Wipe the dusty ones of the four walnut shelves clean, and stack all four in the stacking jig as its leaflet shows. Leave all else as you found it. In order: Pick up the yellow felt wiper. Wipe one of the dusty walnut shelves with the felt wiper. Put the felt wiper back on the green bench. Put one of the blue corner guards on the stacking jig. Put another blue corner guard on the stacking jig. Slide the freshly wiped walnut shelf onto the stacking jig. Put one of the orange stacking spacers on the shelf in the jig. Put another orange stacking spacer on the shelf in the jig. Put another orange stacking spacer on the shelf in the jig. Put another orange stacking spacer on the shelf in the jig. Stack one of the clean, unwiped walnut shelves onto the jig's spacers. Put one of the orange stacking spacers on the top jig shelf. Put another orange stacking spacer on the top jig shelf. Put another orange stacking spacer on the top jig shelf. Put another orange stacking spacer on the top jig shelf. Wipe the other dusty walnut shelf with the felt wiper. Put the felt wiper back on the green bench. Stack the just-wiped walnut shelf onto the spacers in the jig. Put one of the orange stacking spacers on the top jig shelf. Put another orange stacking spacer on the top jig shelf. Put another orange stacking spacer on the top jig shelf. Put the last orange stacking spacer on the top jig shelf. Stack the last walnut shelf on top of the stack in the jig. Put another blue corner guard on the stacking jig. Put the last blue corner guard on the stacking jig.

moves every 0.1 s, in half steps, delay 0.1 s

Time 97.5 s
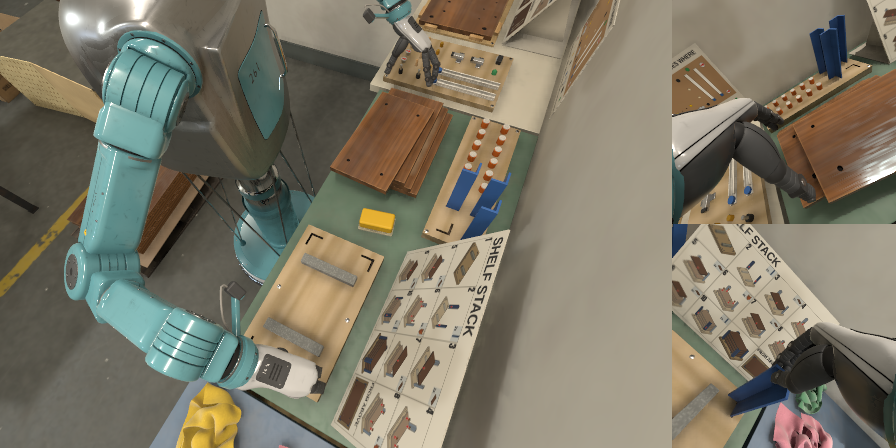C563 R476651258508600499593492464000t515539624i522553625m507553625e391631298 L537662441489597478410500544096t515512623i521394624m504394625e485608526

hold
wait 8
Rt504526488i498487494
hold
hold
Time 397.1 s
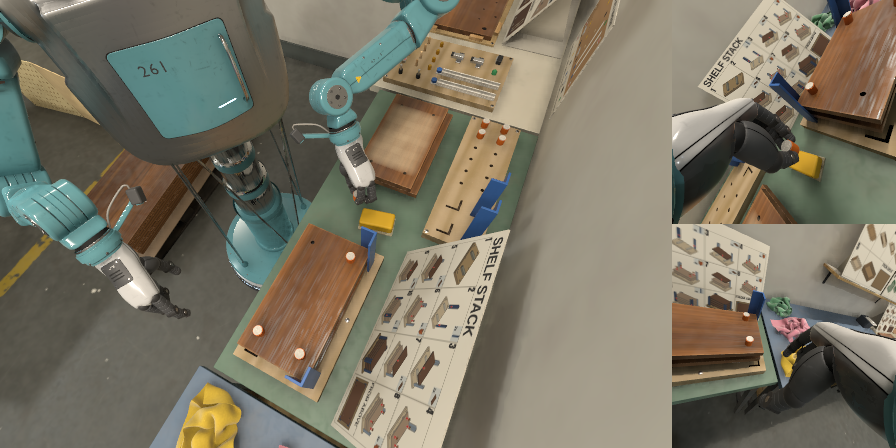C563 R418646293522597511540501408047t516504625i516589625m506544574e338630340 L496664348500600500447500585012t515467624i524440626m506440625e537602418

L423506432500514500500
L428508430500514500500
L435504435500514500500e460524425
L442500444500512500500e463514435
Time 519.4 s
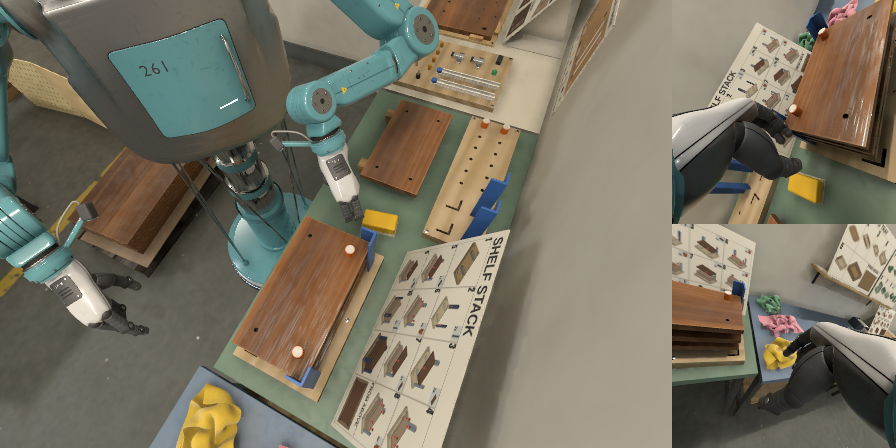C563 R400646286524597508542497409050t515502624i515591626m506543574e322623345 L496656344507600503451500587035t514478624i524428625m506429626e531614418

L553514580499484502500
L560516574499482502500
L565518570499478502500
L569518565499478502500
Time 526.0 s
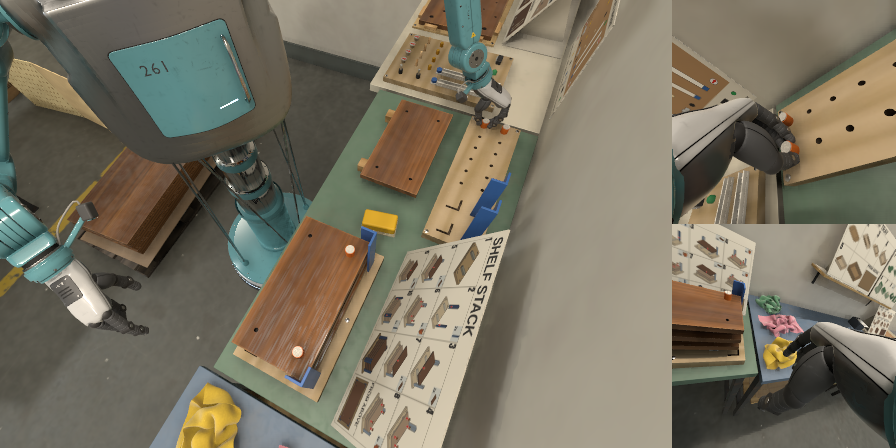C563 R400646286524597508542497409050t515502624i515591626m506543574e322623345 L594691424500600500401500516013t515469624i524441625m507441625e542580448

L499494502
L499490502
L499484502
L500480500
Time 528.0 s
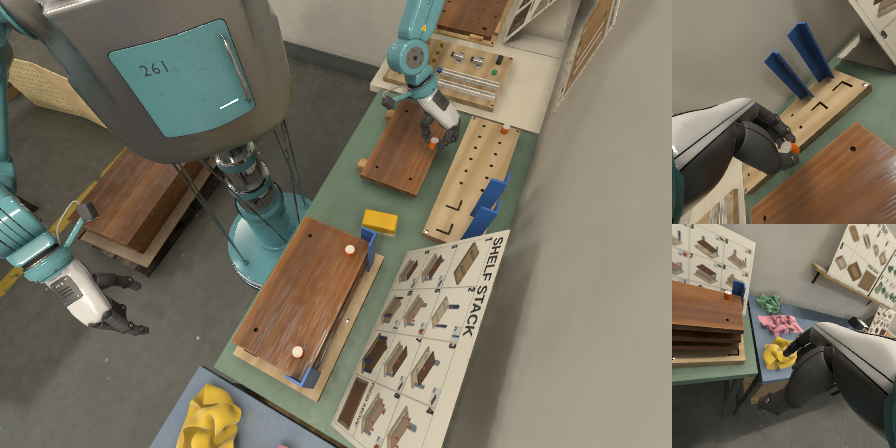C563 R400646286524597508542497409050t515502624i515591626m506543574e322623345 L545667386500600500414500552013t515469624i524442625m506441625e544568447

L421480438500524500500
L423478439500524500500
L424480441499522502500
L424484441499522502500
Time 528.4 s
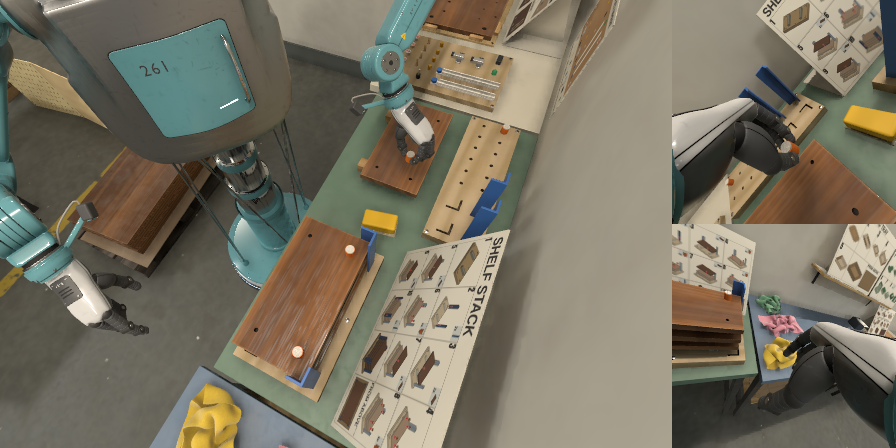C563 R400646286524597508542497409050t515502624i515591626m506543574e322623345 L528663374501600500425500566013t515469624i524441626m506441625e543580446

L423486439500524500500
L425484437500524500500e484578462
L425482439499524502500e484570453
L427480440499524502500e479568447
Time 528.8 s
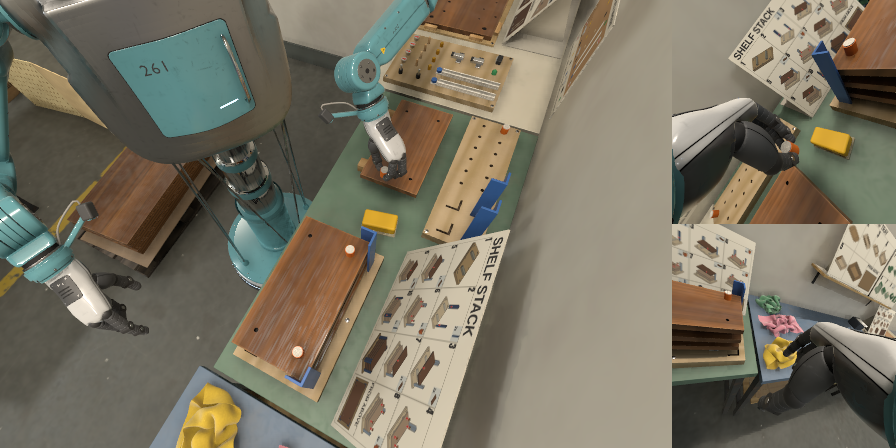C563 R400646285524597507542497409050t515502624i515591626m506543574e322623345 L512659360500600500437500578013t515469624i524441626m506441625e540597438

L425478437500524500500e475570437
L422478434500524500500e470568427
L426484431500522500500e464560420
L431490427500520500500e461550417
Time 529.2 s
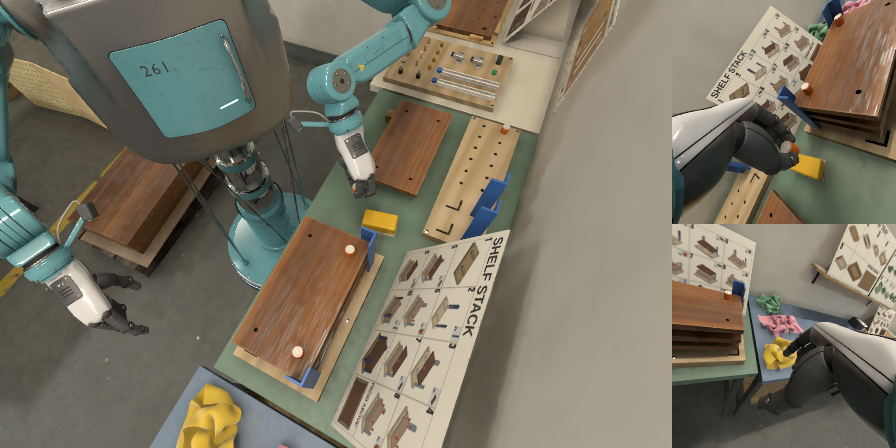C563 R400646285524597507542497409050t515502624i515591626m506543574e322623345 L496655347500600501452500587013t515469624i524441626m506441625e533611423

L434496421497520501500
L435502418497522501500
L439500417500522500500t500493498i500504498m500504498
L443498419500520500500t500492498m500505498
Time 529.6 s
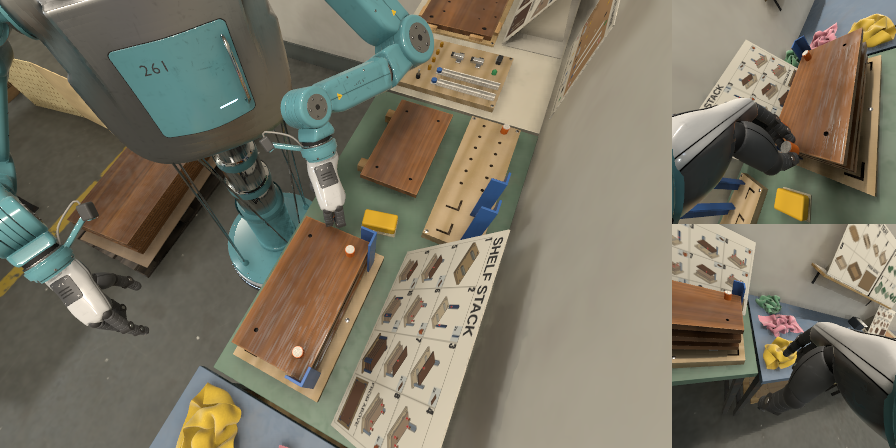C563 R400647286524597508542497409050t515502624i515591626m506543574e322623345 L482655329500600501466500594013t514469624i524441625m506441625e524619405

L448498418499518502500t500491498
L450500419499516502500
L448498416498514499500e457494426
L447498415498512499500
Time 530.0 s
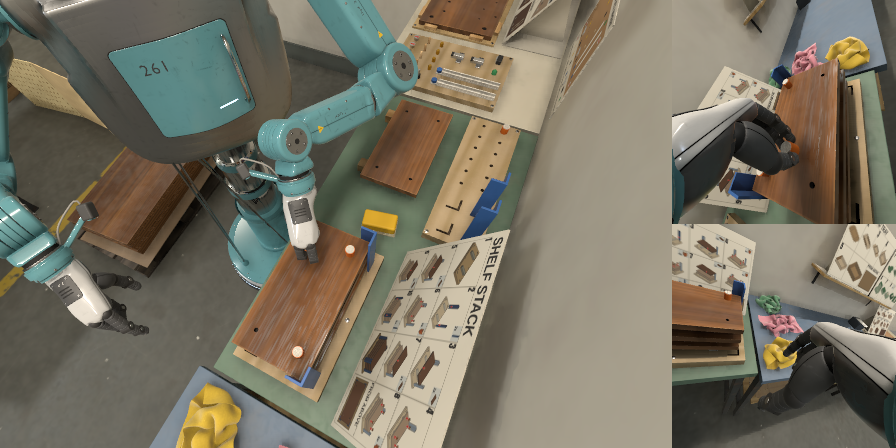C563 R400646286524597507542497409050t515502624i515591626m506543574e322623345 L471655312500600501477499597012t514469624i524442625m506441625e515619389

L448502416499512502500
L450504417499512502500
L448504416497512501500
L447504415498508499500
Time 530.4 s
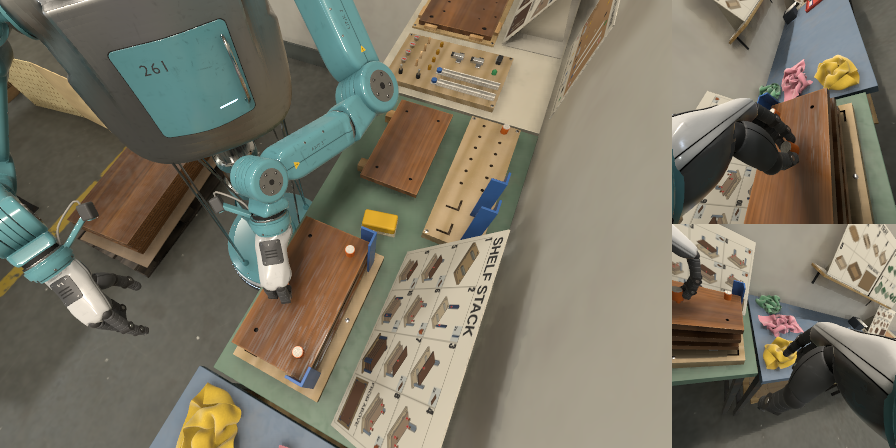C563 R400646286524597507542497409050t515502624i515591626m506543574e322623345 L462655296500600501485499599012t514468624i524442625m506441625e506617378

L453506420498504499500
L461506429
L472510451
L482512469
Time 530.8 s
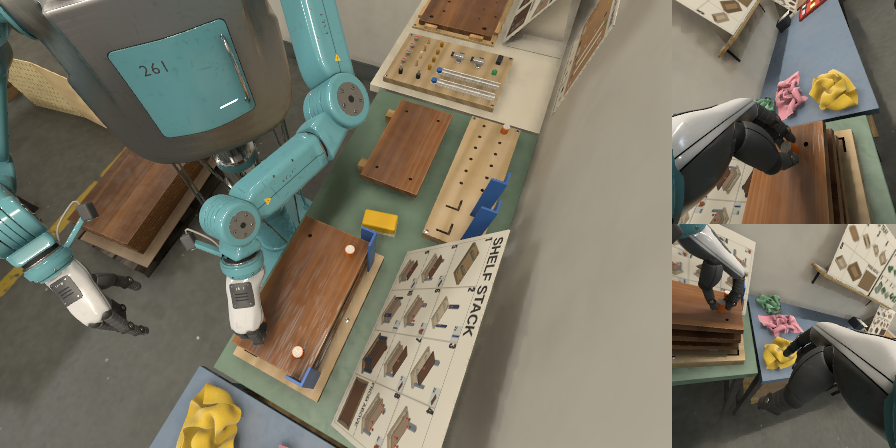C563 R400647285524597508542497409050t515502624i515591626m506543574e322623345 L451657279501600501488499599012t514468624i524442625m506441625e489612364

L493510485
Lt500495499i499502500m500504498
hold
hold
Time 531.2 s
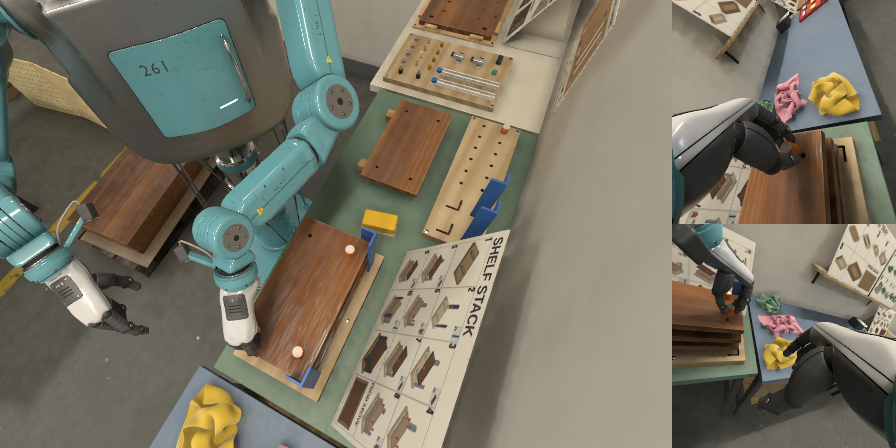C563 R400646285524597508542497409050t515502624i515591626m506543574e322623345 L450658277501600500488500599013t514469624i524441625m506441624e487611363

L498502506t500494498
L495504509
L495506507
L497504503
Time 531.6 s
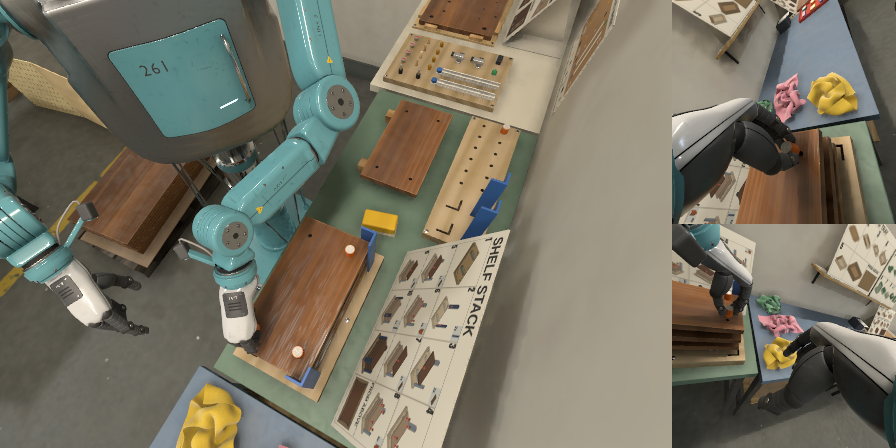C563 R400646286524597508542497409050t515502624i515591626m506543574e322623345 L449659278500600500488500599013t514469624i524442625m506441624e487612364

hold
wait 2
L500502500
L499504502
L499506502
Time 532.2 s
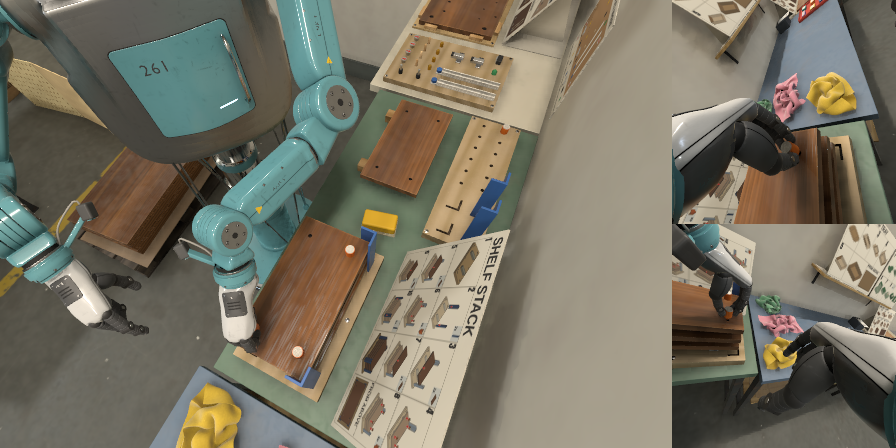C563 R400646286524597508542497409050t515502624i515591626m506543574e322623345 L449659278500600500488500599013t514469624i524442625m506441624e487612364

L500506500
L500506500
L498504499
L498506499
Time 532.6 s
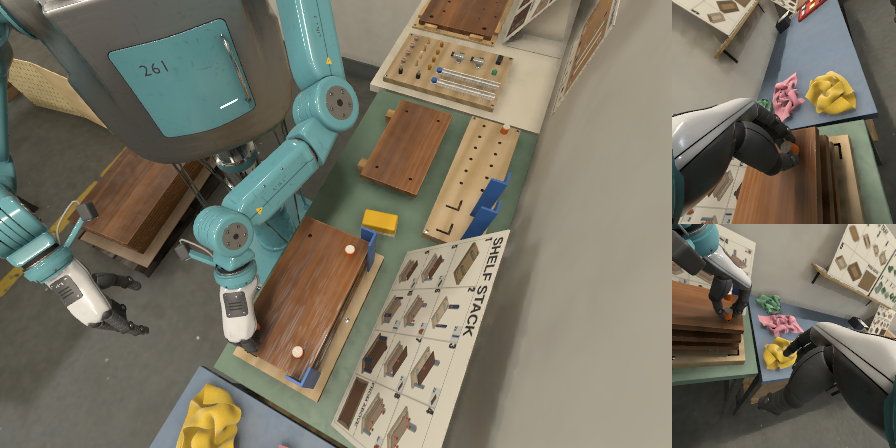C563 R400646286524597508542497409050t515502624i515591626m506543574e322623345 L449660278500600500488500599013t514469624i524442625m506442624e487612364

L500508500t500493499i500503499
L500500500t501492498
Lt501491498i499504499m500505499
hold
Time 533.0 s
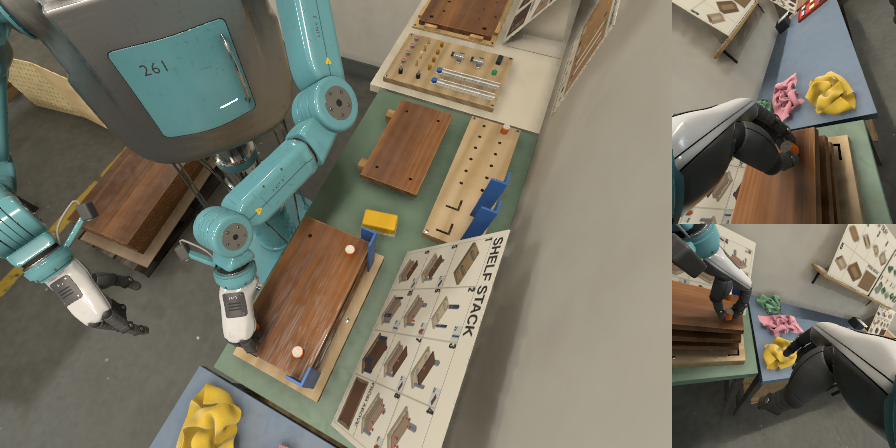C563 R400647286524597508542497409050t515502624i515591626m506543574e322623345 L449660278501600500488500599012t514469624i524442625m506442624e487612364

Lm500505498
hold
hold
Lm500504498
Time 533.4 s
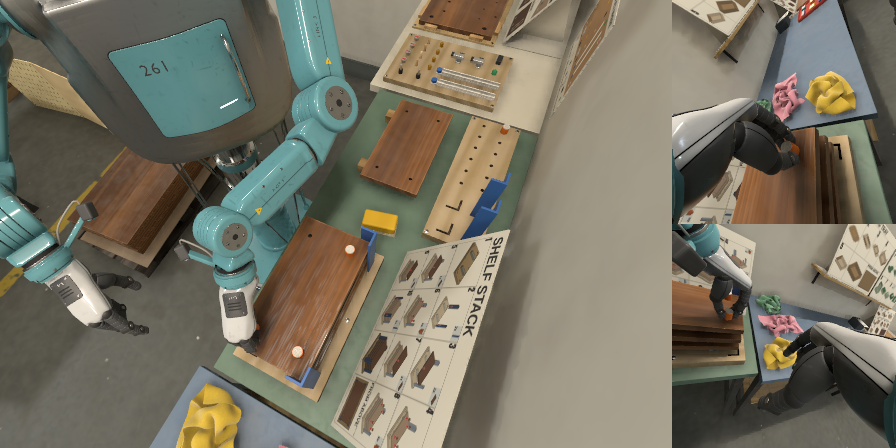C563 R400646286524597508542497409050t515502624i515591626m506543574e322623345 L449660278500600500488500599012t515469624i524442625m506442624e487612364

Lt500494499i500502499m500503499
L502502501
hold
hold
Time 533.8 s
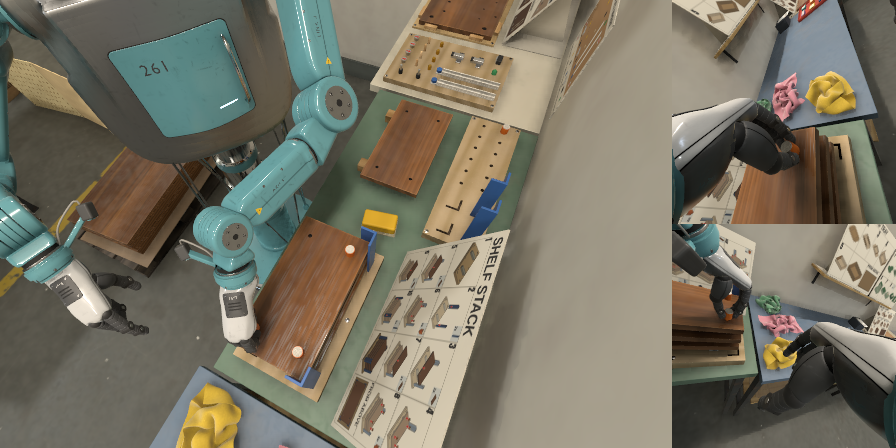C563 R400646286524597508542497409050t515502624i515591626m506543574e322623345 L449660278500600500488500599012t515469624i524442625m506442625e487612364

L501504498t500493498m499504498
Lt500492498i499503499
L503502499t500491498i499504499m500505498
Lm500504498
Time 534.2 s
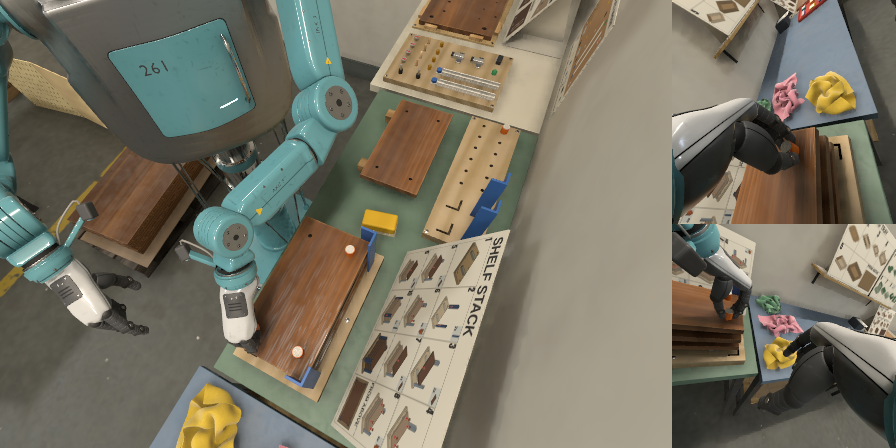C563 R400646286524597507542497409050t515502624i515591626m506543574e322623345 L449660278500600500488500599012t514469624i524442625m506442624e487612364

hold
Lt501491497
hold
hold
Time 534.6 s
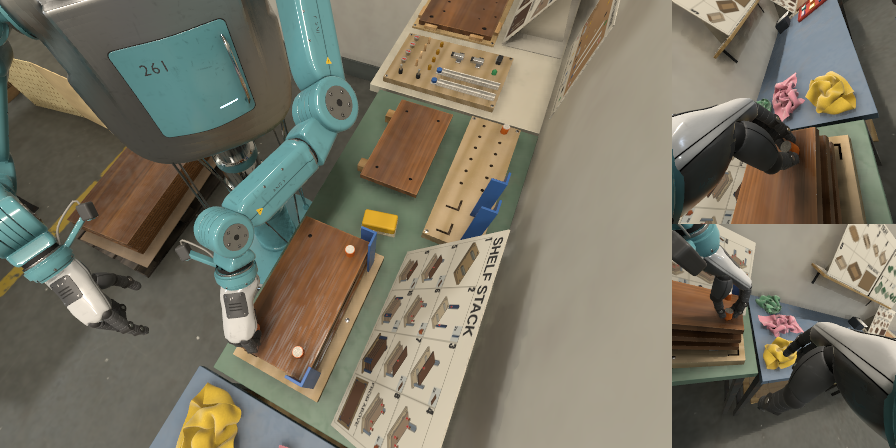C563 R400646286524597508542497409050t515502624i515591626m506543574e322623345 L449660278500600500488500599012t515468624i524442625m506442624e487612364

hold
hold
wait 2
L500504500
hold
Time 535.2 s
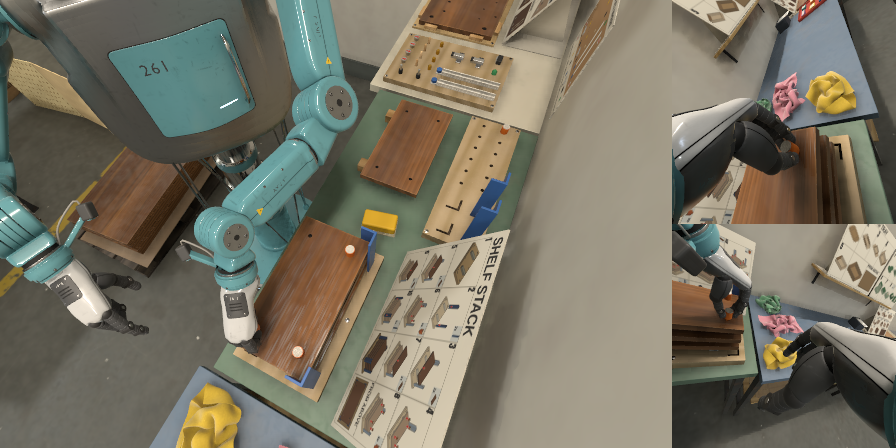C563 R400646286524597508542497409050t515502624i515591626m506543574e322623345 L449660278500600500488500599012t515468624i524442625m506442624e487612364

hold
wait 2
L501502498
hold
hold
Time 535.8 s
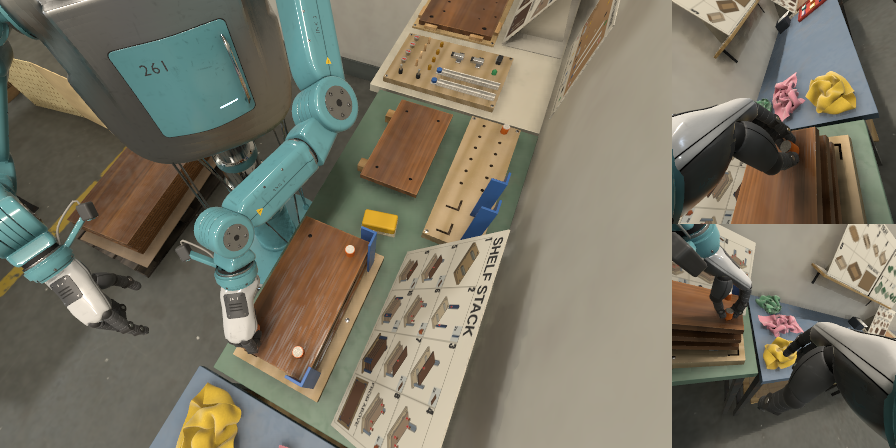C563 R400646286524597508542497409050t515502624i515591626m506543574e322623345 L449660278500600500488500599012t515468624i524442625m506442624e487612364

hold
L501502498
hold
L499502497
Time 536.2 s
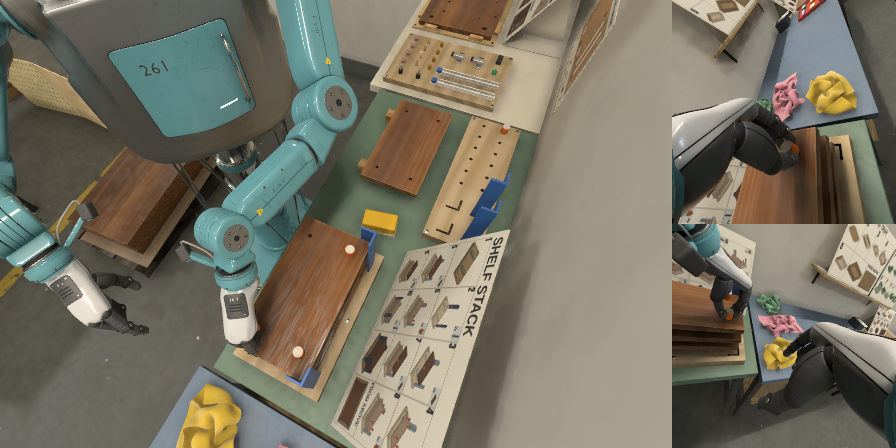C563 R400646286524597508542497409050t515502624i515591626m506543574e322623345 L449661278500600500488500599012t515468624i524442625m506442624e486612364

Lt499495499i499502499m500503499
hold
L500500500
L500502500
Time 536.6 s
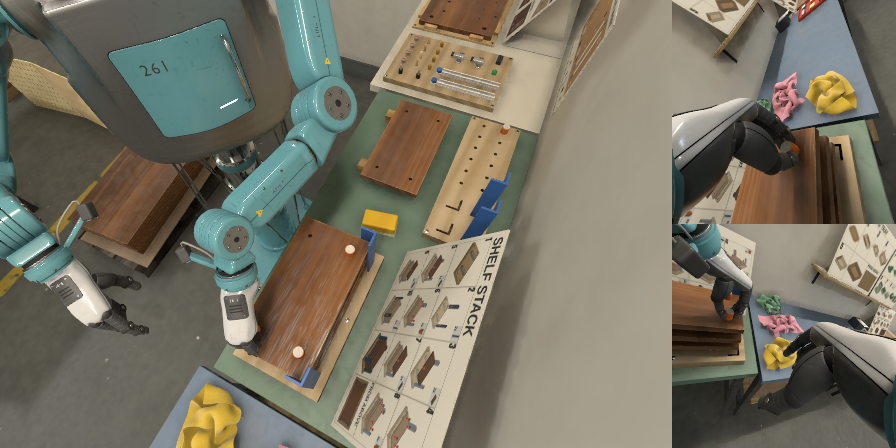C563 R400646286524597508542497409050t515502624i515591626m506543574e322623345 L449661278500600500488500599013t514469624i524442625m506442624e486612364

L500504500
L500504500
hold
L500502500
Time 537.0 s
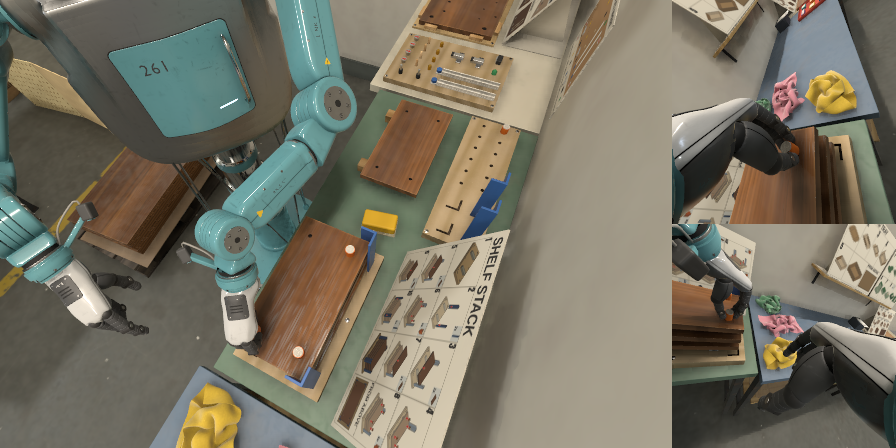C563 R400646286524597508542497409050t515502624i515591626m506543574e322623345 L449661278500600500488500599013t514469624i524442625m506442624e486612364

L500504500
hold
L500502500
hold
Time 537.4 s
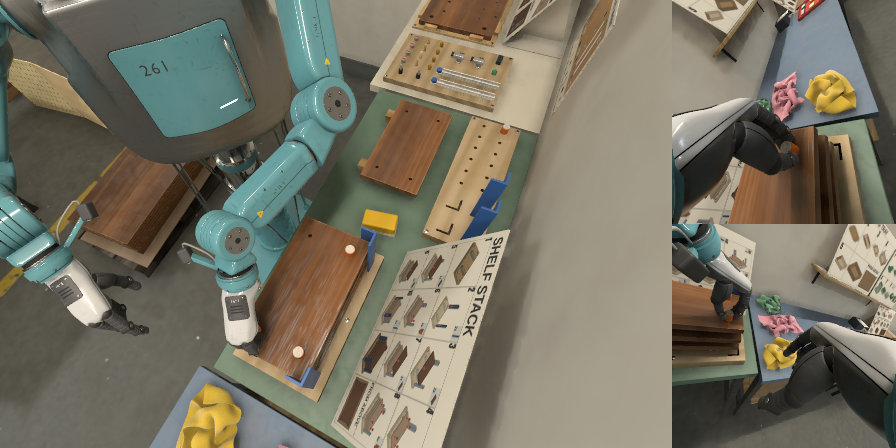C563 R400646286524597508542497409050t515502624i515591626m506543574e322623345 L449662278500600500488500599013t514469624i524442625m506442624e486613364

hold
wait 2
L499502502e505496498
L499504502e508492497
L500504500e506492496
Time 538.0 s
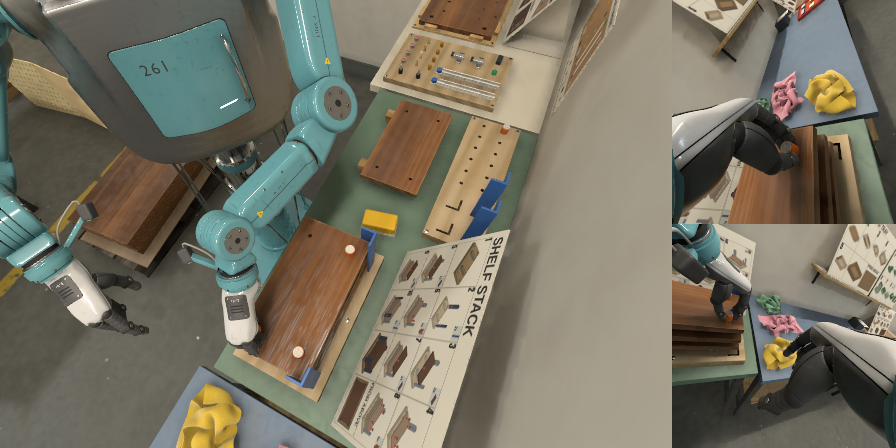C563 R400646285524597508542497409050t515502624i515591626m506543574e322623345 L449662278500600500488500599013t514469624i524442625m506442624e487612364

L500504500e503494497
hold
L500504500
L500506500
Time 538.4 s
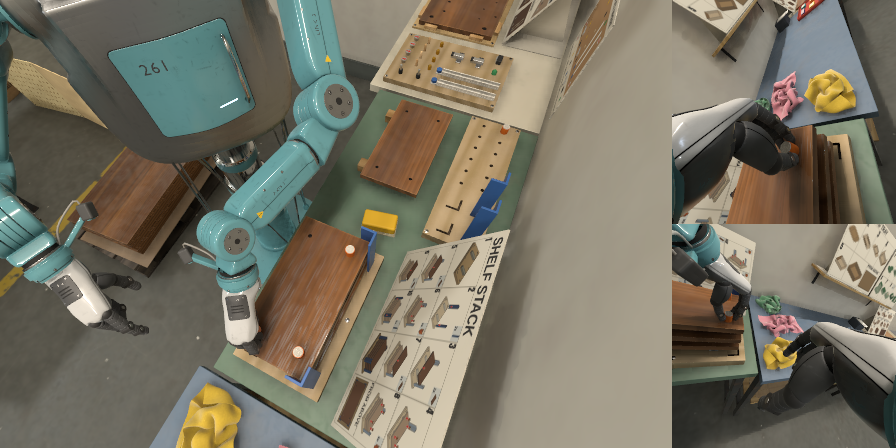C563 R400646286524597508542497409050t515502624i515591626m506543574e322623345 L449663278500600500488500599013t514469624i524442625m506442624e487611363

Lt501492498
L500500500t501490497i500503499m500504498
hold
hold
Lt501491498
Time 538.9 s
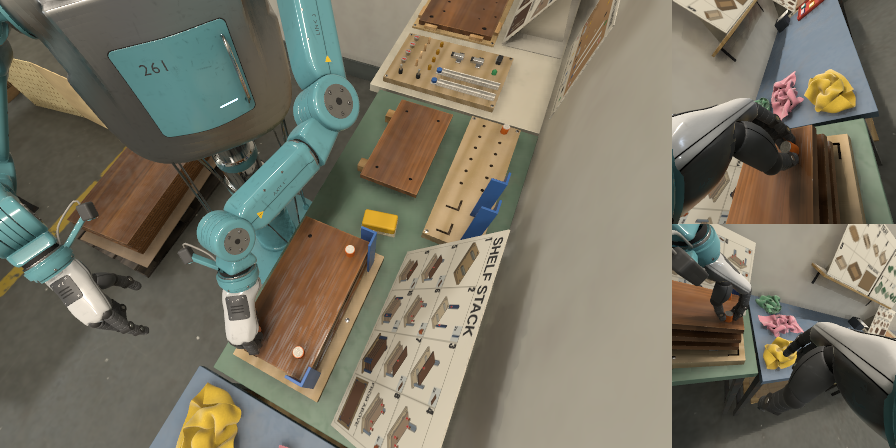C563 R400647286524597508542497409050t515502624i515591626m506543574e322623345 L449663278500600500488500599012t514469624i524442625m506442624e487611363

hold
hold
Lt501493498m500503499
Lt500497500i500501500m500501500
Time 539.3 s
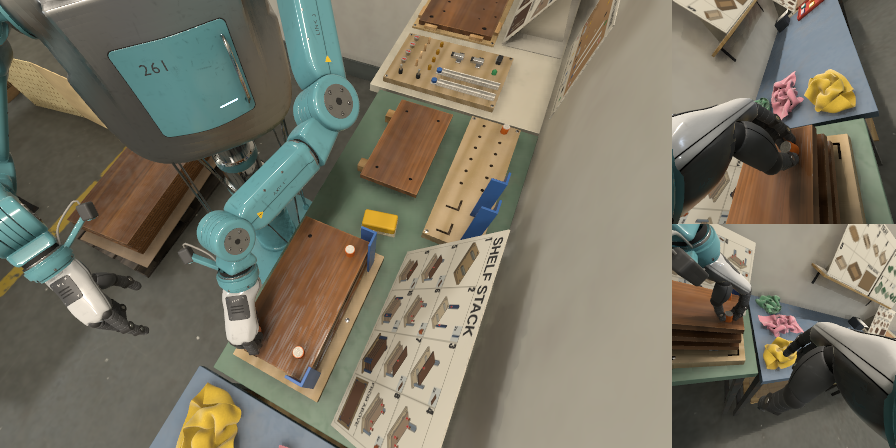C563 R400646286524597508542497409050t515502624i515591626m506543574e322623345 L449663278500600500488500599012t514469624i524442625m506442624e487611363

Lt500501500i500499500m500499500
Lt500501500m500499500
Lt500502500i500498500m500498500
Lt500502500i500497500m500497500
Lt500505500i500493500m500494500
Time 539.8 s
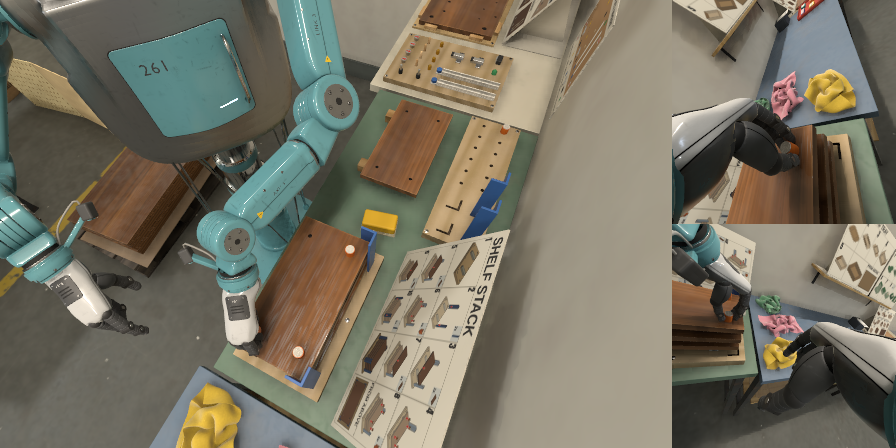C563 R400646286524597508542497409050t515502624i515591626m506543574e322623345 L449663278500600500488500599017t514471624i524440625m506440624e487611363

Lt501508499i500489500m500490500
Lt501506500m500491501
Li500494500
hold
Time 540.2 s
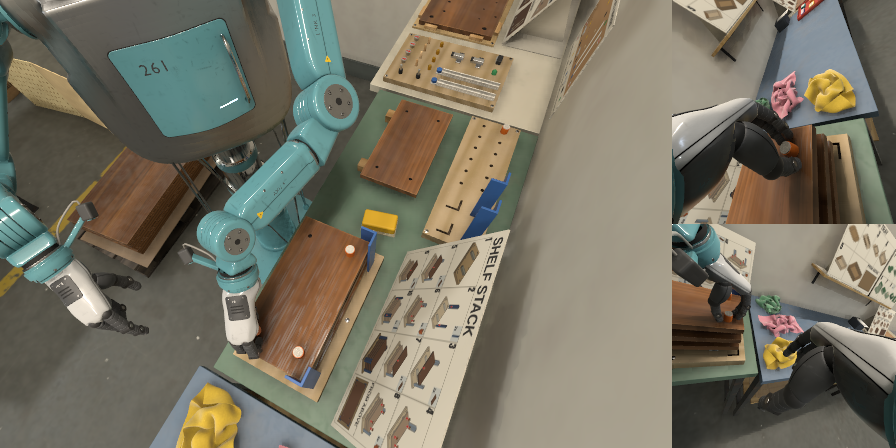C563 R400646286524597508542497409050t515502624i515591626m506543574e322623345 L449663278500600500488500599034t515478624i524429625m506430625e487611363

Lm500499500
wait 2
L499498502
L499496502
L499492502
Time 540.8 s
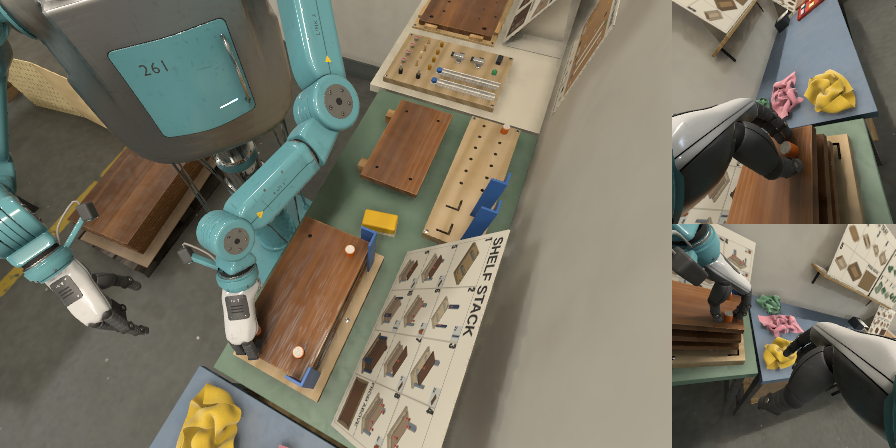C563 R400646286524597508542497409050t515502624i515591626m506543574e322623345 L449662278500600500488500599036t515479624i524428625m506428625e487611363

L500486500
L501480498
L500474500
L500470504
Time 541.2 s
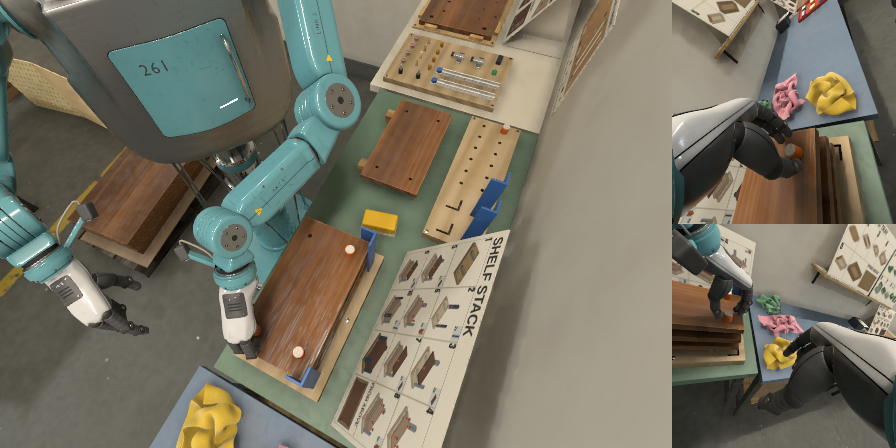C563 R400646285524597508542497409050t515502624i515591626m506543574e322623345 L449658278500600500488500599036t515479624i524428625m506428625e488610363

L510476519
L524486537500498500500
L538494557502496501500
L550498572502494501500
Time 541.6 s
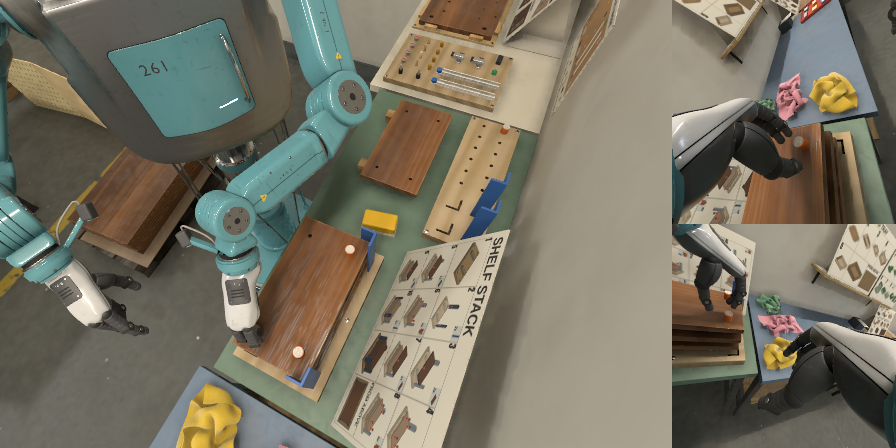C563 R400646285524597508542497409050t515502624i515591626m506543574e322623345 L454655285500600500487500599036t515479624i524428625m506428625e496612367

L552500582500492500500e570522559
L553500586500490500500e568518562
L554502589502488501500e562514567
L558504589502488501500
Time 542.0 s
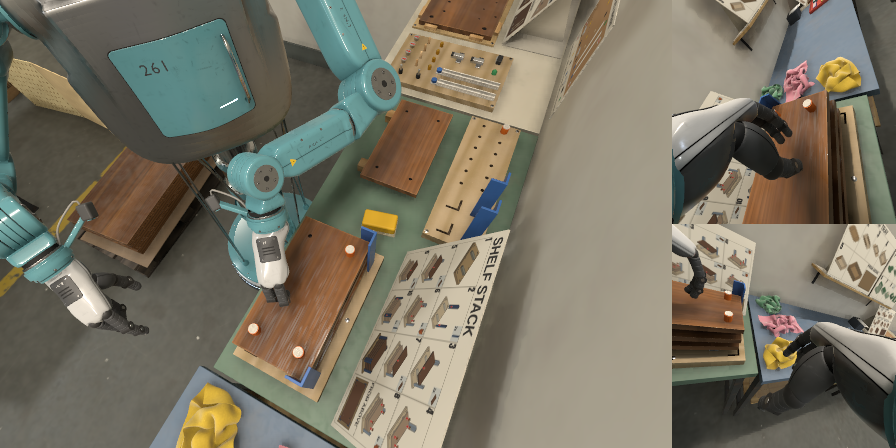C563 R400646285524597508542497409050t515502624i515591626m506543574e322623345 L465654303500600499480501598036t515479624i524428625m506428625e510617381

L558504590502488501500
L555504592503488499500
L553502585503486499500
L554500578502484501500
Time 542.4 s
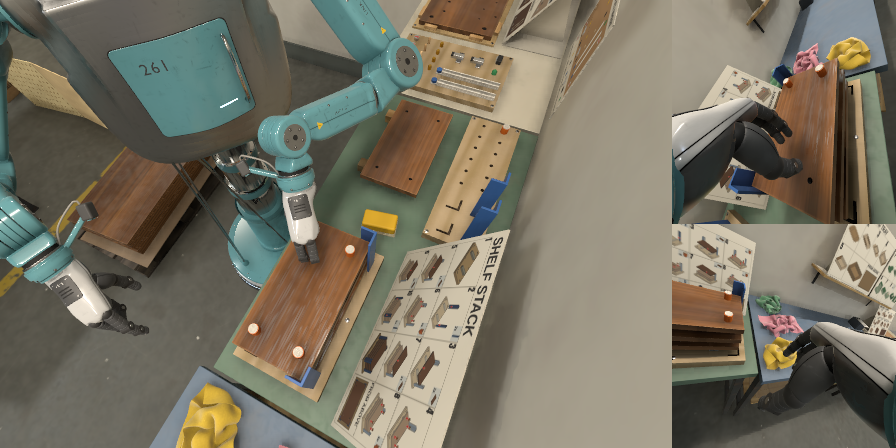C563 R400646286524597508542497409050t515502624i515591626m506543574e322623345 L477655322500600500471500596036t515479624i524428625m506428625e521618398

L559502576502482501500
L565504576501480498500e546476575
L567504577501480498500
L566504579502480501500
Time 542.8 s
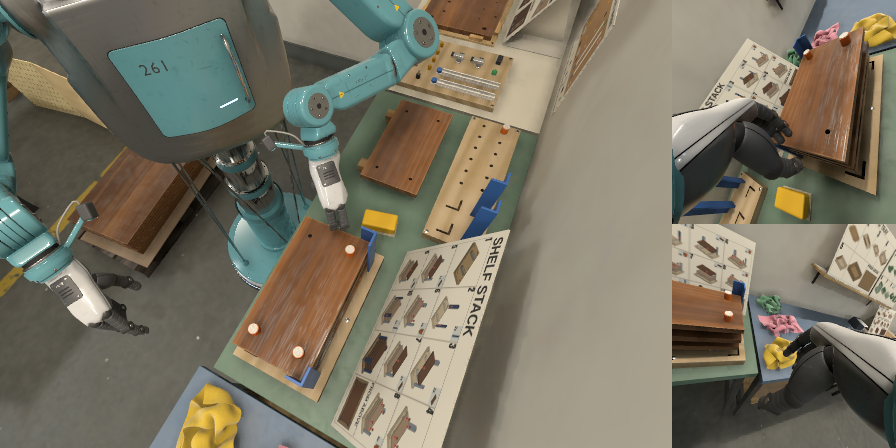C563 R400647286524597508542497409050t515502624i515591626m506543574e322623345 L490655339500600500458500591036t515479624i524428625m506428625e531613414

L566504579502480501500
L567506577500478500500
L571508572501478498500
L573512568501478498500
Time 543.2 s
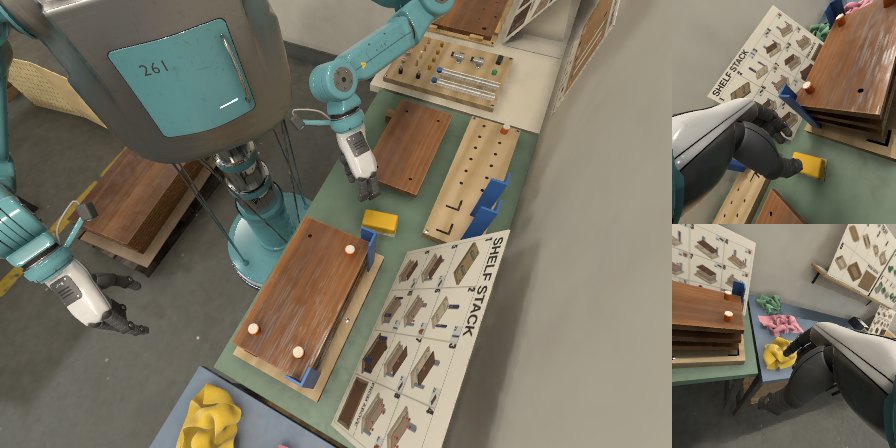C563 R400646286524597508542497409050t515502624i515591626m506543574e322623345 L503656353500600500446500584036t515479624i524428625m506428625e537605428

L576518565502478501500
L578522564502478501500
L581522563500478500500
L581520563500480500500
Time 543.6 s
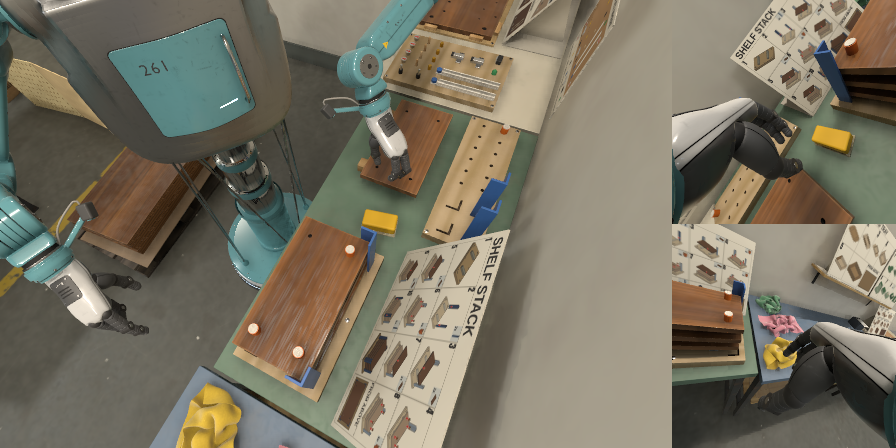C563 R400646286524597508542497409050t515502624i515591626m506543574e322623345 L519660367500600500433500574036t515479624i524428625m506428625e542589441

L581522563500480500500
L579522562500478500500
L580518560501478498500
L580514560501478498500
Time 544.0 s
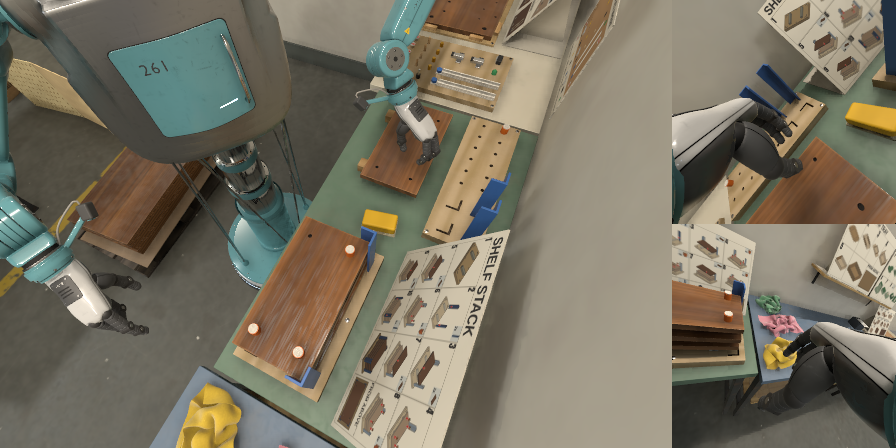C563 R400646286524597508542497409050t515502624i515591626m506543574e322623345 L536665380500600500422500563036t515479624i524428625m506428625e544572447

L579516562500478500500
L579518562500478500500
L580518560502478501500
L579518556500478500500
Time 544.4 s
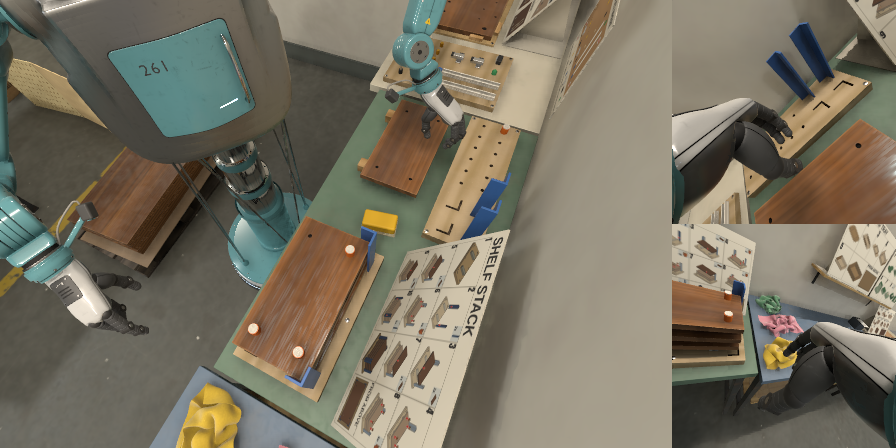C563 R400646286524597508542497409050t515502624i515591626m506543574e322623345 L555669395499600500412499548036t515479624i524428625m506428625e543561447

L578520560501478498500
L575520561501478498500
L576518559500478500500
L579516556500480500500
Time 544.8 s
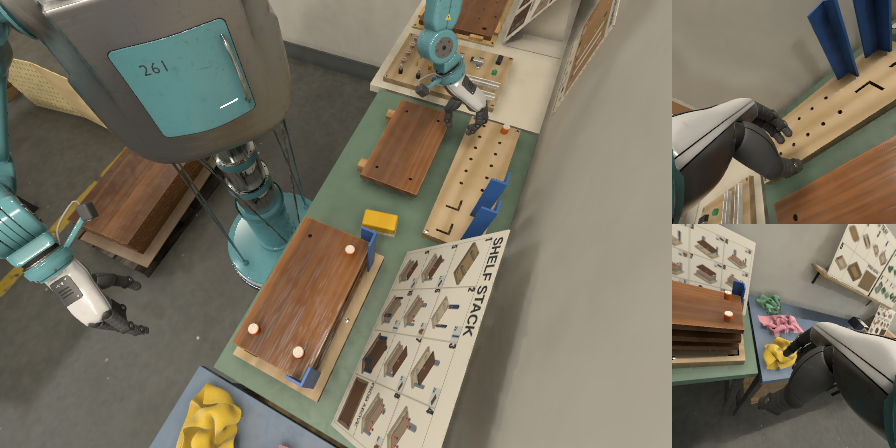C563 R400646286524597508542497409050t515502624i515591626m506543574e322623345 L570672406500600500406500535036t515479624i524428625m506428625e543560448

L585516545501482498500
L585518535501486498500
L557512519500492500500
L521504506500496500500
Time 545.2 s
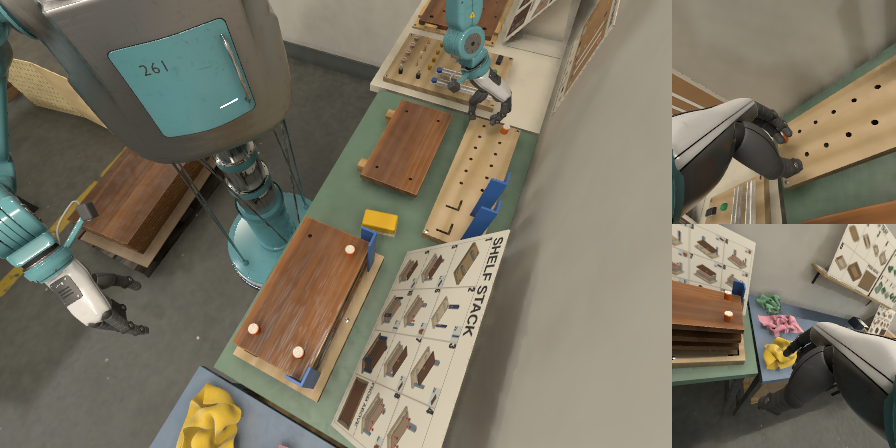C563 R400646286524597508542497409050t515502624i515591626m506543574e322623345 L588676415499600500403499523036t515479624i524428625m506428625e543564448

hold
hold
L528508504501498498500
L555516508501494498500
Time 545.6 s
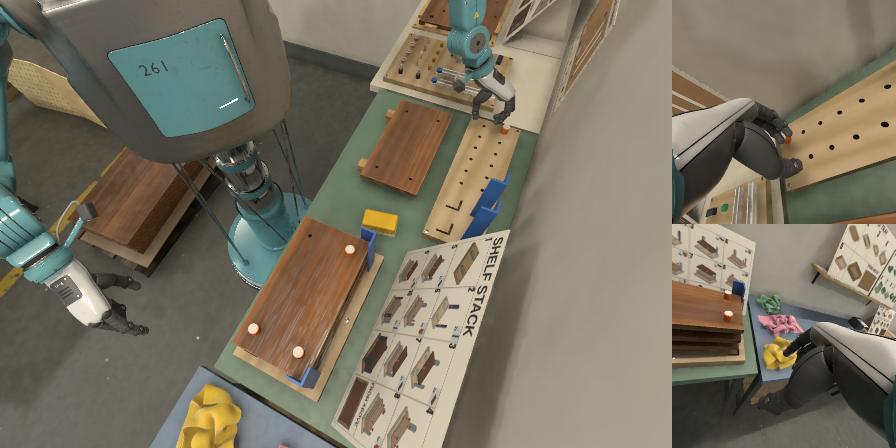C563 R400646285524597508542497409050t515502624i515591626m506543574e322623345 L591677415500600500403500522036t515479624i524428625m506428625e543566448

L564520512500492500500
L560520510500492500500
L550530508501494498500
L537540503501496498500
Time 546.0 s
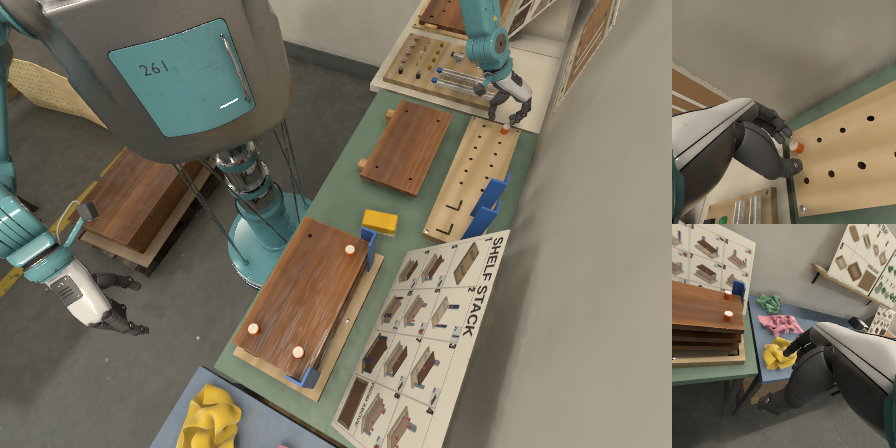C563 R400646286524597508542497409050t515502624i515591626m506543574e322623345 L603682418500600500401500517036t515479624i524428625m506428625e543576447

L520538503
L508528501
L503522499
L501518498
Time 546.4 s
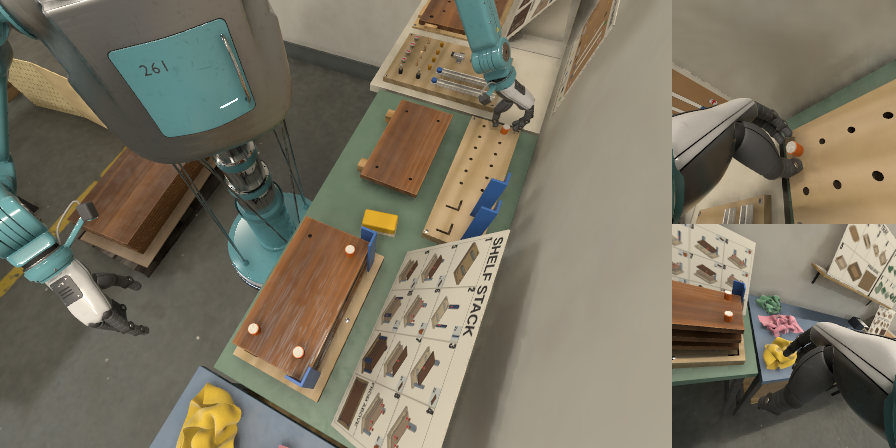C563 R400646286524597508542497409050t515502624i515591626m506543574e322623345 L606688418500600500401500516036t515479624i524428625m506428625e542585446

L501514498
L503510499
hold
L500502500
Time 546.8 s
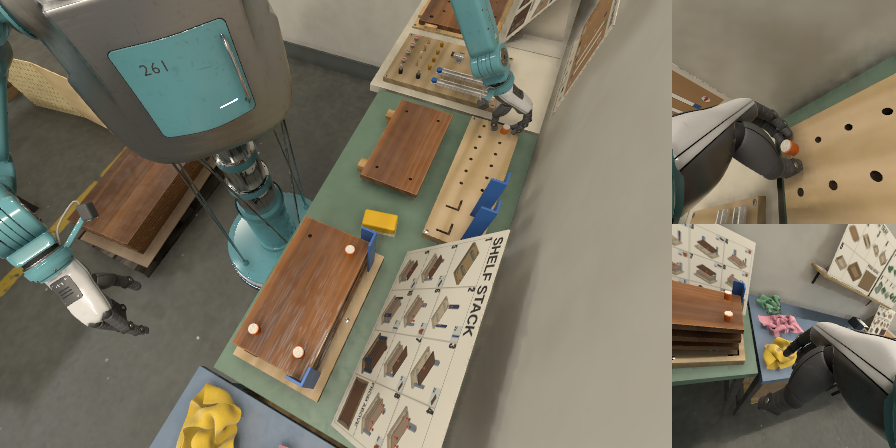C563 R400646286524597508542497409050t515502624i515591626m506543574e322623345 L606691418500600501401500516036t515479624i524428625m506428625e541588445

hold
L500500500
Lt500496500i499502500m500502500
L504500500t500494500i499504500m500505500
L506500500
